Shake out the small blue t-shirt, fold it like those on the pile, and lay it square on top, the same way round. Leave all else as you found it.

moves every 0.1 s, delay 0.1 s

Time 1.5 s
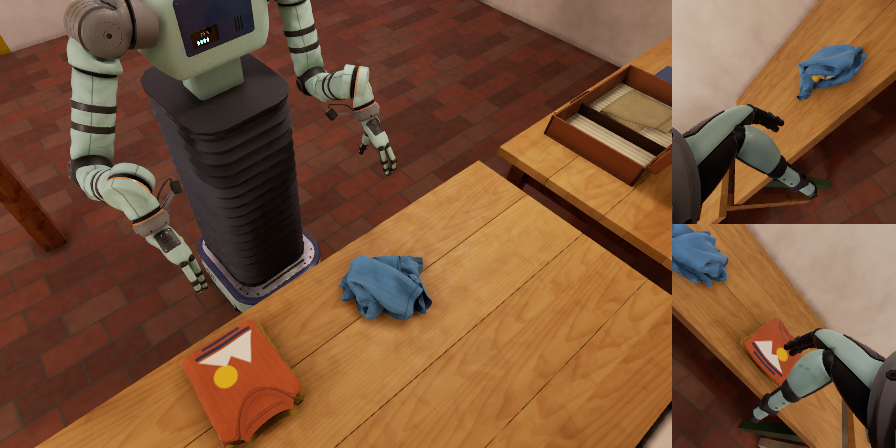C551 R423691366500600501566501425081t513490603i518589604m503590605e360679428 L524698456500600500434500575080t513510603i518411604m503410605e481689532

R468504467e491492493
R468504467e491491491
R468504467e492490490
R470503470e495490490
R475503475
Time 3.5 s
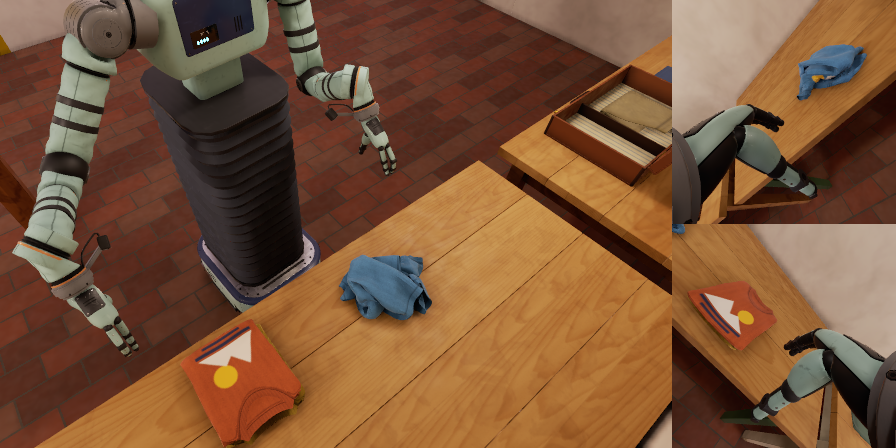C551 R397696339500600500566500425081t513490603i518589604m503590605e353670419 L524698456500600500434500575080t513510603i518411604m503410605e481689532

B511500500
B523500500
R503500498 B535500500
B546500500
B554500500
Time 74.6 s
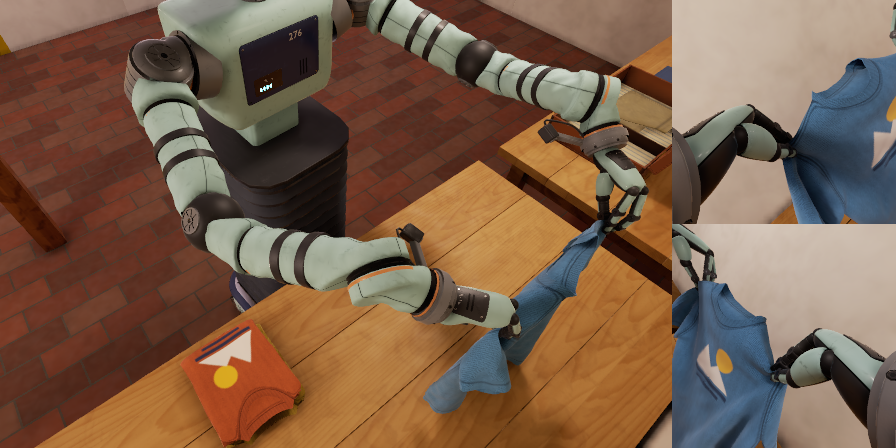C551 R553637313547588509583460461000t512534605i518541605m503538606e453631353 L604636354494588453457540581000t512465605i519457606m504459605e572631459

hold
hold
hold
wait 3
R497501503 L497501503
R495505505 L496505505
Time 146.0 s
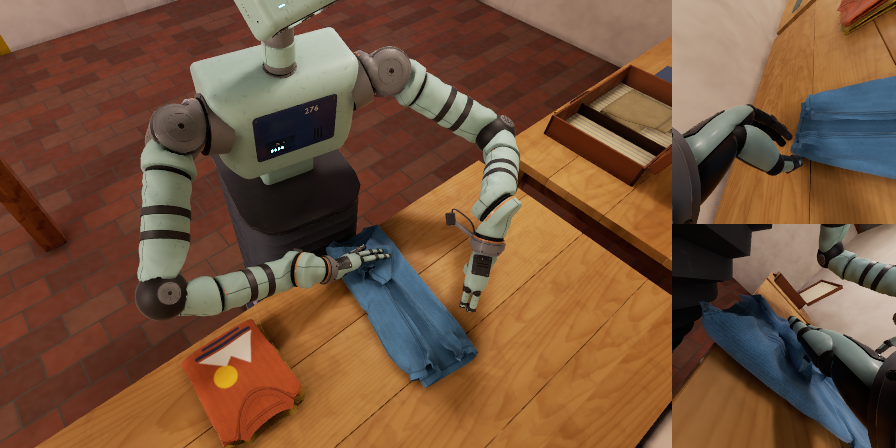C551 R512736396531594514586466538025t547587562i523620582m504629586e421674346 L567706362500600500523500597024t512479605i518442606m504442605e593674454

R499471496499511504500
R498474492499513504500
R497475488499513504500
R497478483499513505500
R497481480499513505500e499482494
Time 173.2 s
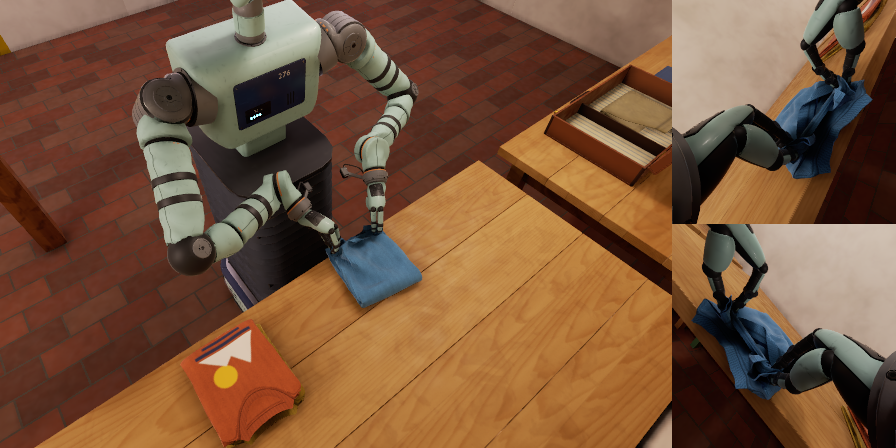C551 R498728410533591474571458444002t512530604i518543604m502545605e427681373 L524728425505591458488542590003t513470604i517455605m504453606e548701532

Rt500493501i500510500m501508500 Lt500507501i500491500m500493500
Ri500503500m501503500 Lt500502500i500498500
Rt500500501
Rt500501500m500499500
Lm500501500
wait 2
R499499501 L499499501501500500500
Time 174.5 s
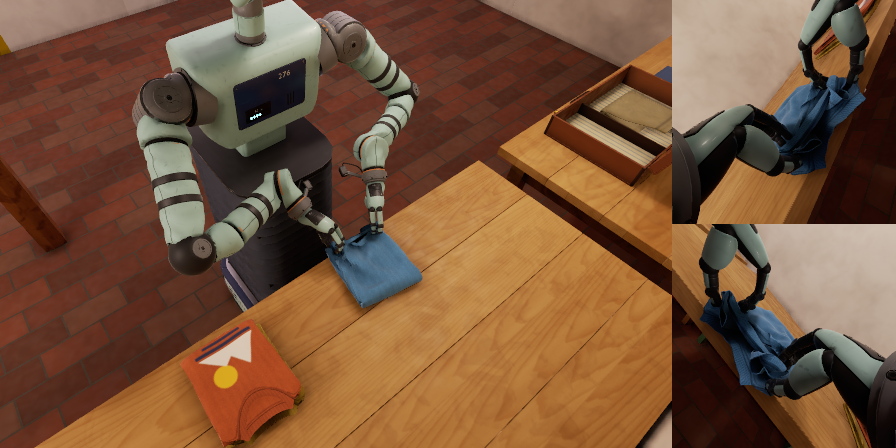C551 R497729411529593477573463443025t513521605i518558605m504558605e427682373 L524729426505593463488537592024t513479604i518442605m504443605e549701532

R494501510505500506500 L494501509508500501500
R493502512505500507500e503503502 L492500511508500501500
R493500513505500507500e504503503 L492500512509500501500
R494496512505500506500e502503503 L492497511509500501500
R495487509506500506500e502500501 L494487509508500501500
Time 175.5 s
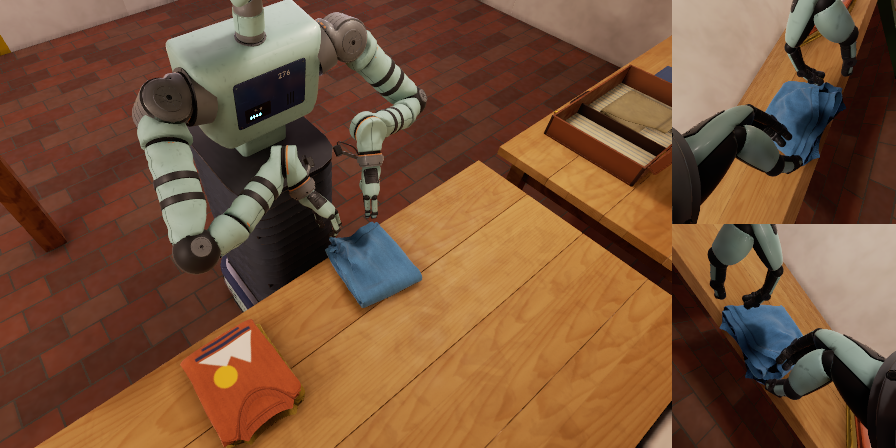C551 R494718417506600495578492438025t513521605i518558605m504558605e430680373 L520718433501600492486508599024t513479604i518442605m504443605e553700521

R509482485504500504500 L508482483506500500500
R508488484503500504500 L508487484505500501500
R508492484502500503500 L508492484504500501500
R509494484502500502500 L508494483
R510496482 L509495482502500500500
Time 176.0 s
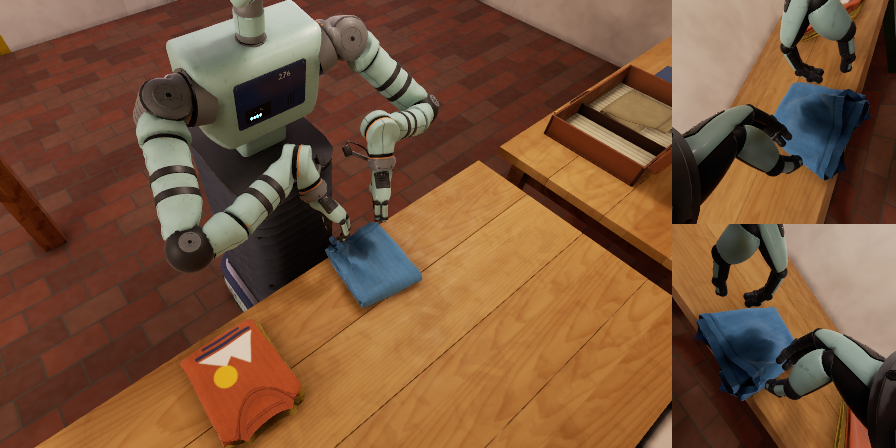C551 R499712409499600501578501438025t513521605i518558605m504558605e430671369 L525712424500600502486498599024t513479604i518442605m504443605e559695505

R510496481501500501500 L510496481502500500500
R510496480501500502500 L510496480502500500500
R511497480501500502500 L511496480502500500500
R512497478501500501500 L512497479502500500500
R512497477501500501500 L512497478
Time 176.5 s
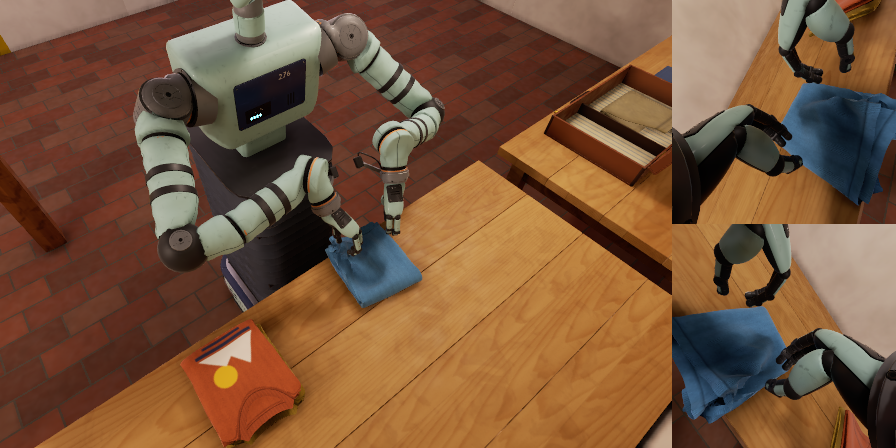C551 R505710398495600503578506438025t513521605i518558605m504558605e429667367 L531710413500600507486493599024t513479604i518442605m504443605e561691495

R511497479501500501500 L511497479501500500500
R510498482501500501500 L510498481501500500500
R509498484501500500500 L508498483501500500500
R507498486501500500500 L507498486
R505498489 L505498490
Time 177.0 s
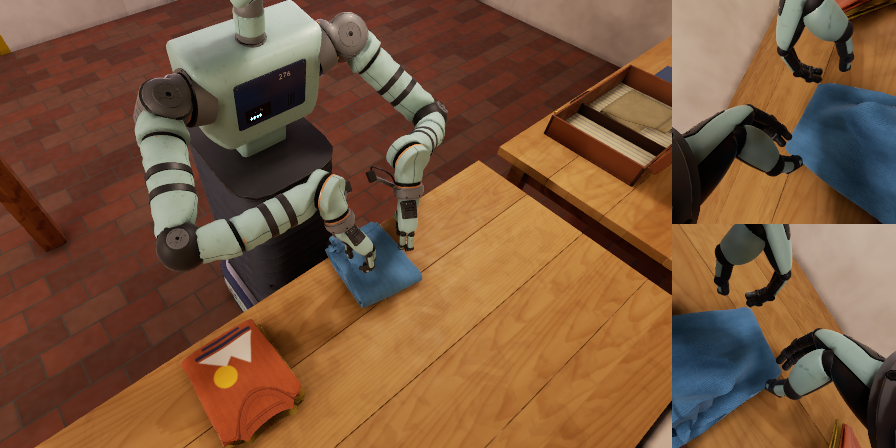C551 R511710387493600506578509438025t513521605i518558605m504558605e429665366 L537710401499600510487490599024t513479604i518442605m504443605e561687486

R504498493500500500500 L504498493500500499500
R502498497
L500498500500500500500
hold
hold
L499499501
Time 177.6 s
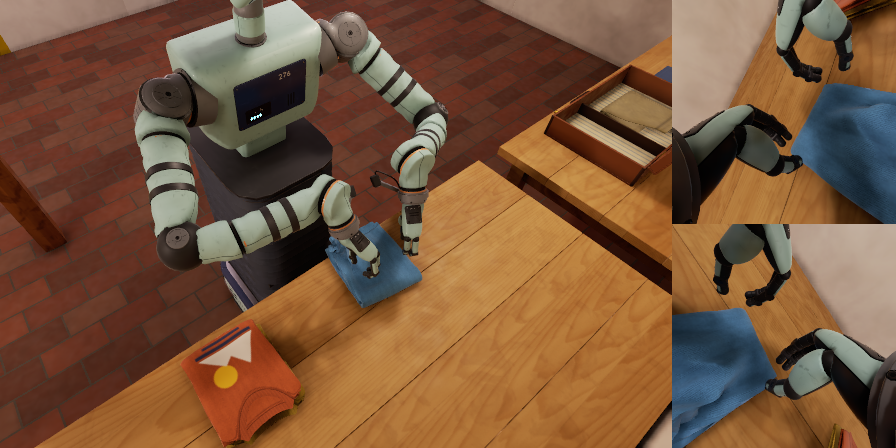C551 R513710384492600506578510438025t513521605i518558605m504558605e429665366 L539710399499599510487490599024t513479604i518442605m504443605e561686484

hold
L498499501
hold
L499499501
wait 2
R501500498t500497500i500503500m500503500 L501500497t500503500i500497500m500497500
R503502495t500493500i500507500m500507500 L503502494t500507500i500493500m500493500
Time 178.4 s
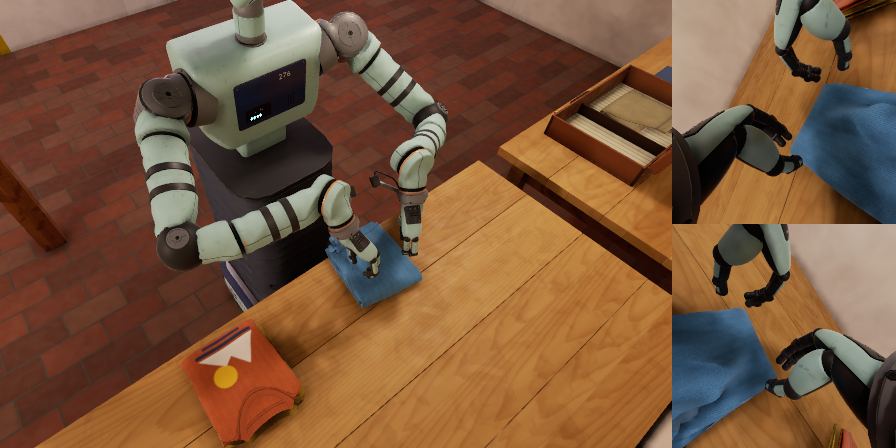C551 R513710384492600506578510438025t513521605i518558605m504558605e429665366 L539710399499599510487490599024t513479604i518442605m504443605e560687484

R505505491500500501500i500506500 L506505490501500500500
R507508488 L507507487i500496500
R507510488 L507508487
R507510489500500500500 L507509488500500500500
R506511491501500501500 L506511490
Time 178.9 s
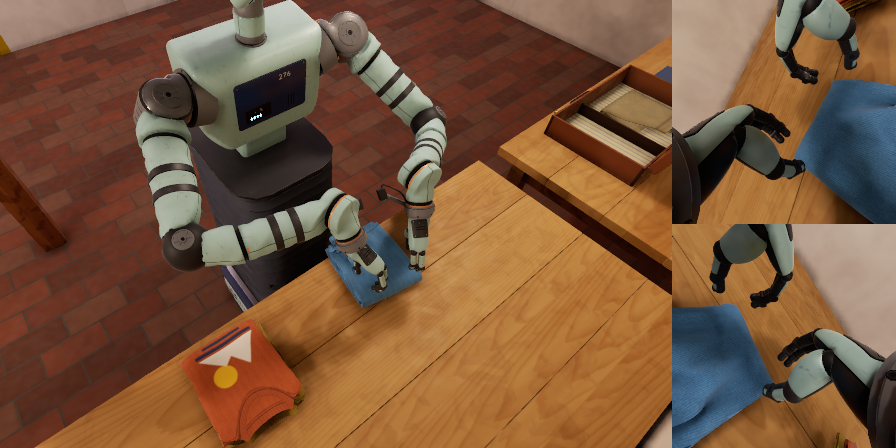C551 R517715378491599507578511438038t513514605i518564605m504565605e430667367 L543715392499599512487488598037t513486604i518436605m504436605e559687480

R504512493 L504512492500500500500
R502513496 L502512495
R501513498 L502513497500500500500
R501514499 L501514498
R501515499 L500515499
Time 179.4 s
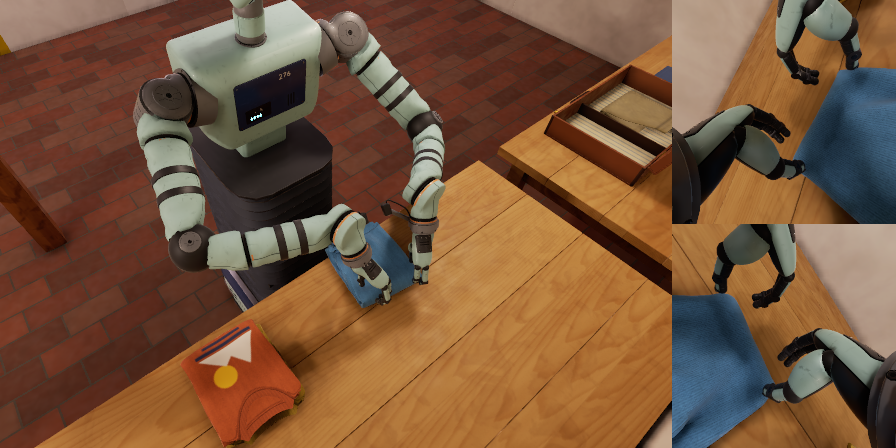C551 R519723375490599508578513438038t513514605i518564605m504565605e432670369 L545723388498599512487487598038t513486604i518436605m504436605e556688478

R501515500 L500516499
R500515500 L500516500
R499512500 L499512501
R499508501 L500507501
R499503501 L500503501
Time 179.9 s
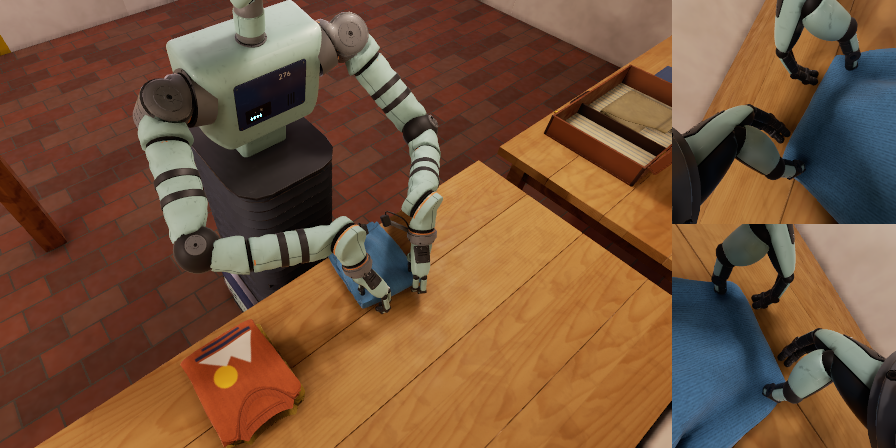C551 R520730374490599508578513438038t513514605i518564605m504565605e432675371 L545731388498599512487488598038t513486604i518436605m504436605e554691478

hold
hold
L499498500
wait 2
Rt499500500
hold
L500498500
Lt500499500
hold
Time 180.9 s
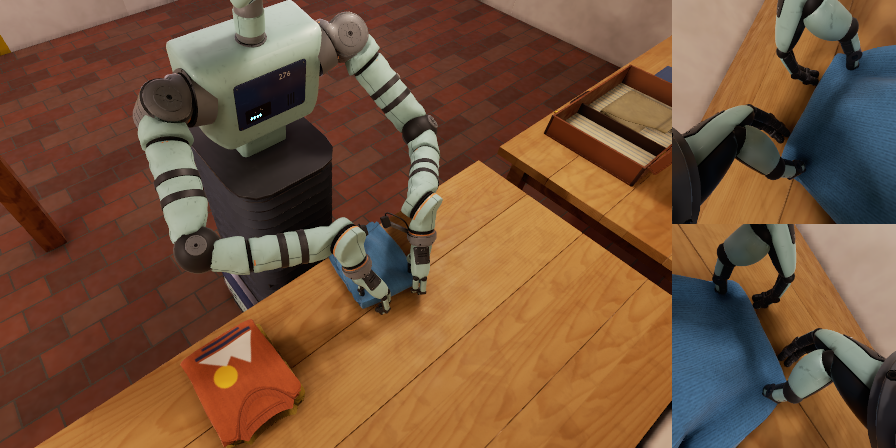C551 R520732374490599508578512438038t512514605i518564605m504565605e432676371 L545732388498599512487488598038t513486604i518436605m504436605e553691478

hold
R499500501 L499499501t499499500
L499500501
R499500501 L499501501
R499501501 L499501501
L500501501
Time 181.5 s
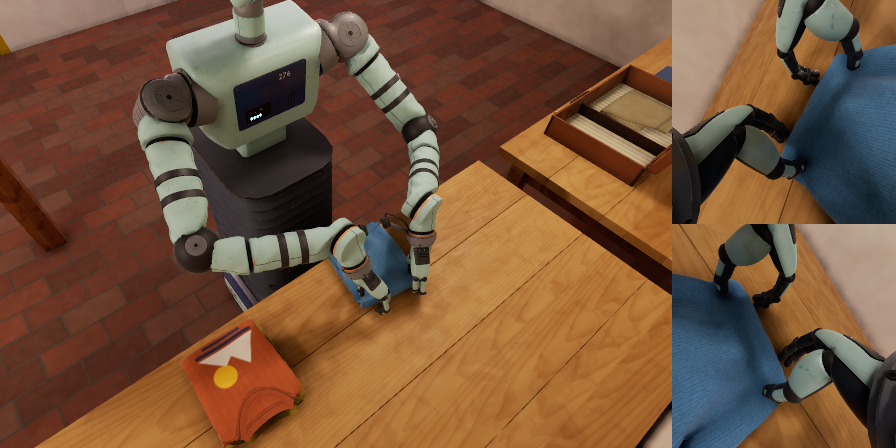C551 R519732374490599508578512438038t512514605i518564605m504565605e432676372 L545732388498599512487488598037t512486604i518436605m504436605e553692478

hold
R499500501 L499500501t500500501
R499501501t500500499 L499500501
L499501501
R500501500t501500500
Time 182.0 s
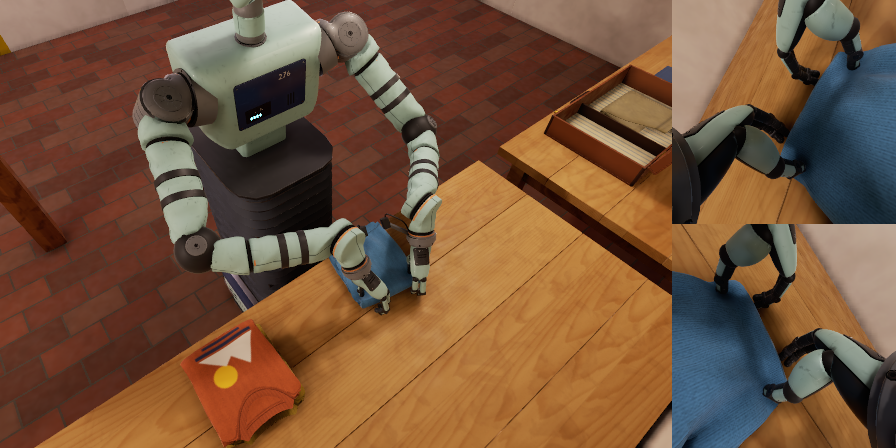C551 R519733375490599508578512438038t512514604i518564605m504565605e432676372 L545733388498599512487488598038t512486605i518436605m504436605e553692478

hold
R499500501 Lt500500499
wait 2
L500500501t501500500
hold
Rt500505500i500496500m500496500 Lt500495500i500505500m500505500
R498500501 L499500502t500495500
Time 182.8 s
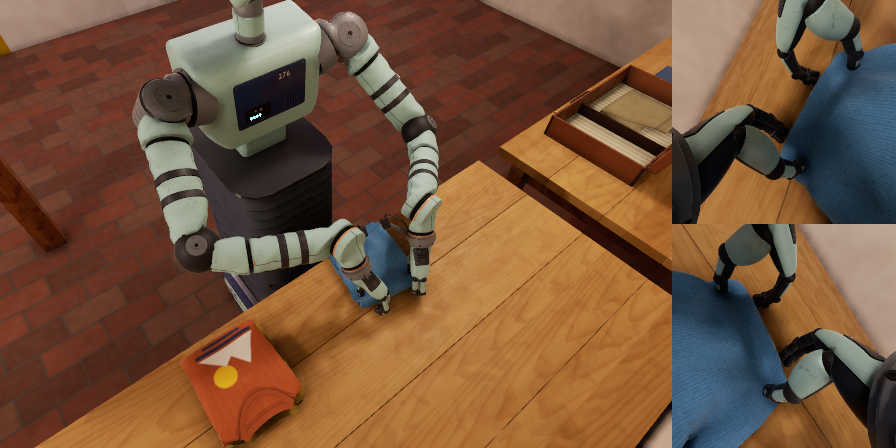C551 R519733375490599508578512438038t513514604i518564605m504565605e432676372 L545733388498599512487488598038t513486604i518436605m504436605e553692478

R498501502i500496500m500496500 L499501503i500505500m500505500
R498501502t500504500i500496500m500496500 L499501503t500495500i500505500m500505500
R498501502t500504500i500496500m500496500 L499501503i500505500m500505500
R498501502t501504500i500496500m500496500 L499501503t500496500i500505500m500505500
R498501502t501504500i500496500m500496500 L499501503t501495500i500505500m500505500
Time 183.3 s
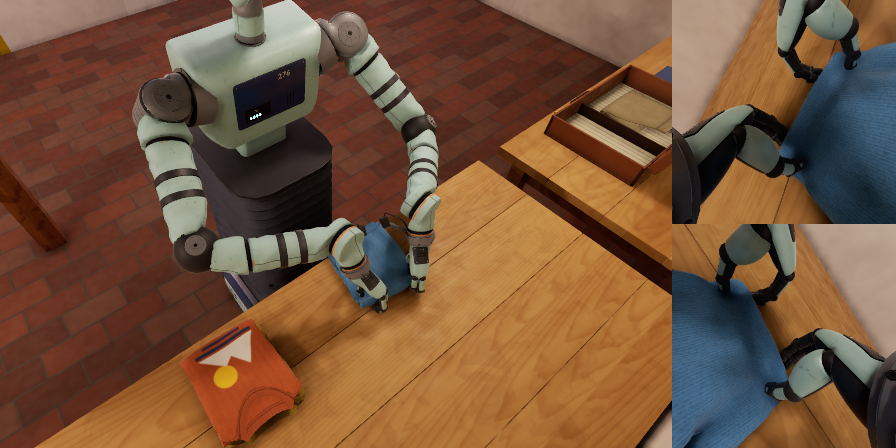C551 R519733375490599508578513438028t512518604i518559605m504559605e432677372 L545733389499599512487488598026t512482604i518443605m504443605e553692479

R498501502t501504500i500496500m500496500 L499501503i500506500m500505500
R498502502t501504500i500496500m500496500 L499502503t501495500i500506500m500505500
R498502503t501504500i500495500m500496500 L499502503t501495500i500507500m500505500
R498502503t501504500i500495500m500496500 L499502503t501495500i500507499m500506500
R498502502t501504500i500494500m500496500 L499502504t501494500i500508499m500506500
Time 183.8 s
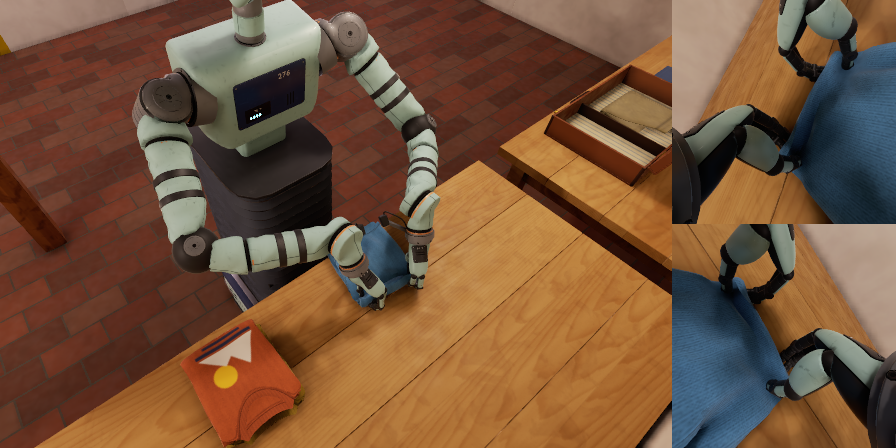C551 R518733376490599508578513438020t512522604i518554606m504553605e431677372 L545733390499599512487488598016t512478605i518448606m504450606e553693480

R497502502t501504500i500494499m500495500 Lt501494500i500508499m500506499
R497503502t501504500i500493499m500495500 L499503503t501494500i500508499m500507499
R498503502t501504500i500493499m500495500 L499503503t501498499m500507499
Rm500494500 Lt501499499i499503498
Rt501499500i500493499m500494499 Lt501491498i499508497m500504498
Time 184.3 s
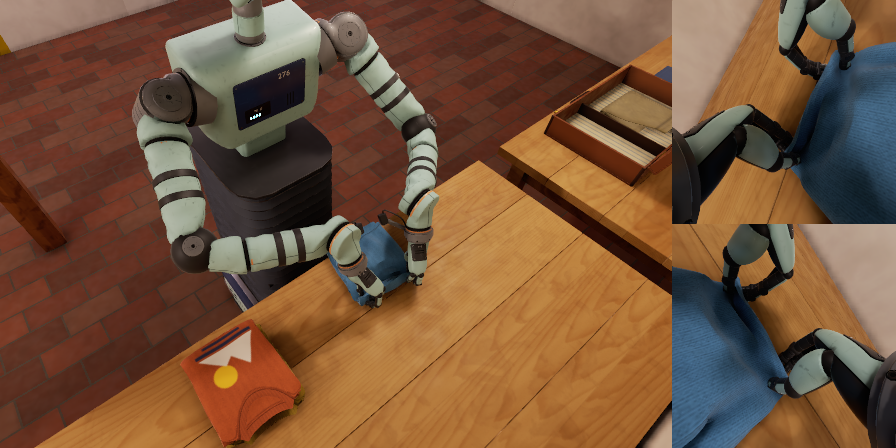C551 R517733377490599508578512438011t512525604i518549606m504548606e431677372 L544733391499599512487488598008t512475605i519454607m503456607e554693481

Ri499496499m500493499 Lt502478494i498515494m500506496
Ri499498499m500493499 Lt504467487i498521490m501510494
Rm500494499 Lt505464483i497522488m501511493
Rt501507499i500494498m500497498
Rt502519495i499486495m500494496
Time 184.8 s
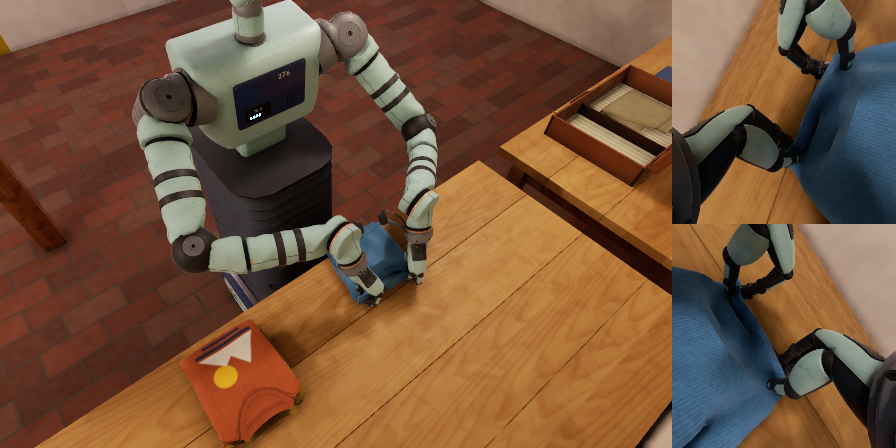C551 R517733377490599508578512438009t512523604i518547606m504542606e431677372 L544733391498599512487488598002t512473605i518458605m503458606e554693481

Rt504530488i498479490m501491493 Lm501512493
Rt504532485i498479489m501489493
Lt504467484
Rt504530486i498480490 Lt505466484i497523487m502513493
hold
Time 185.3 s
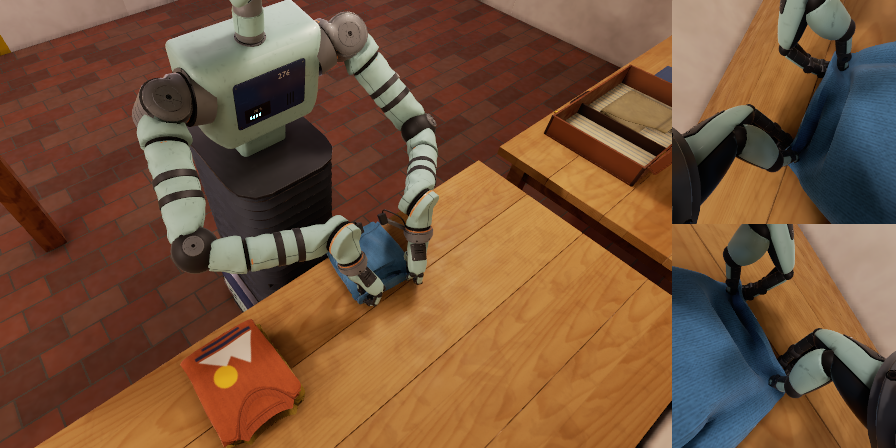C551 R517733377490599508578513438002t512527604i518542605m503542605e431677372 L544733391498599512487488598002t512472604i518458606m502458606e554693481

Rt504530486i498479489m501488494
Rt505531486i498479489m501487494 Li497524487
hold
Rt504532485i498479489
Rt504532485i497478488m500486492
Lt505466483
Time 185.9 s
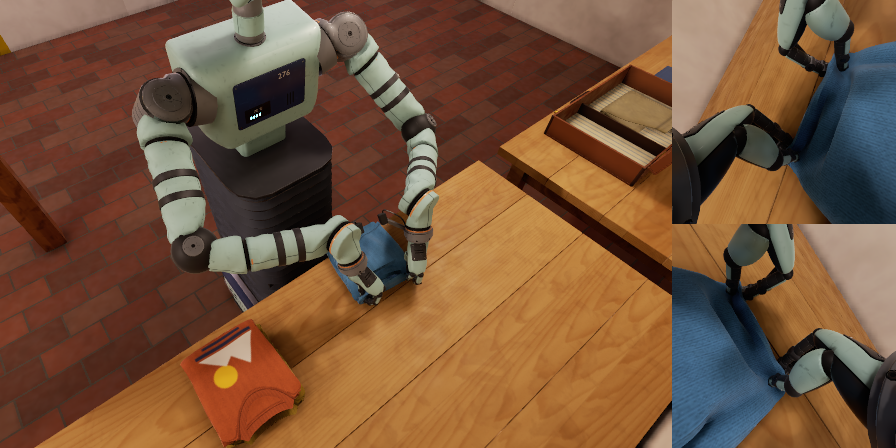C551 R517733377490599508578512438002t512527604i518542605m504541606e431677372 L544733391498599512487488598002t512472605i518457606m503457606e554693481

hold
Rt504533484
Rm501486492
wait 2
R498500501t505534484 L500500502
R497497502499500499500 L500497503499499500500
R497492502i497478488 L499492503498499500500
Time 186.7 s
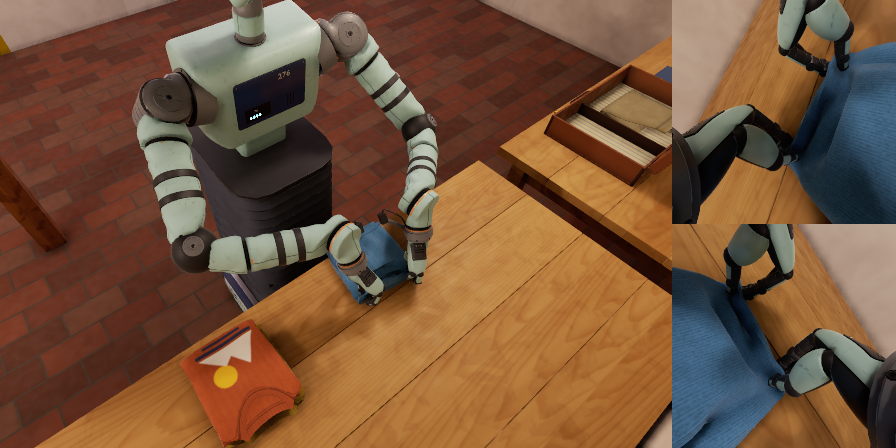C551 R517733377490599508578512438002t512527604i518541605m503541606e431677372 L544732391498599512487488598002t512472605i518457606m503457606e554693481

R497486503498500499500 L498486505498500499500m501514492
R496482504498500498500i496477487 L498483506498500499500
R496482505498500498500 L498482505497500500500
R497482504498500498500 L499482505497500500500
R497482503499500498500t505535483 L499483505498500500500
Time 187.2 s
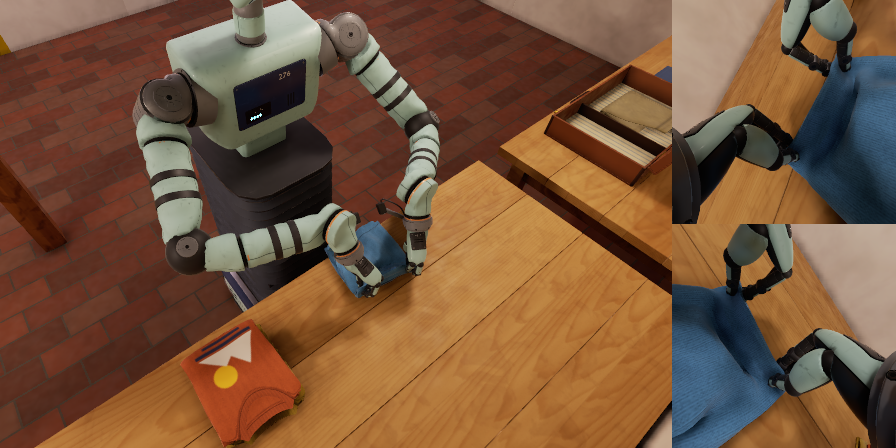C551 R516725379494600504578508438002t512527605i518541605m503541607e429675370 L543725393499600507486492599002t512472605i518457606m504457606e556692484

R497482503499500498500 L498483504498500500500
R497482504498500498500 L498482504498500499500
R497482504 L498482505498500499500
R497482503499500499500 L498482505497500500500
R497483503498500498500 L499482505
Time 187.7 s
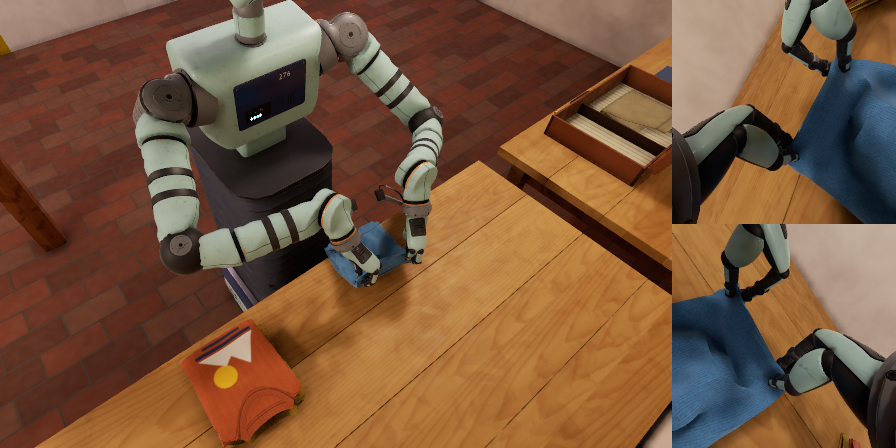C551 R515716380497600502578504438002t512527605i518541605m503541607e428672368 L542716395500600503486497599002t512471605i518457606m504457607e558690485

R497484504 L499484504498500500500
R498488503499499499500 L499487503
R498491502 L499491503
L499495502
L500497501499500499500
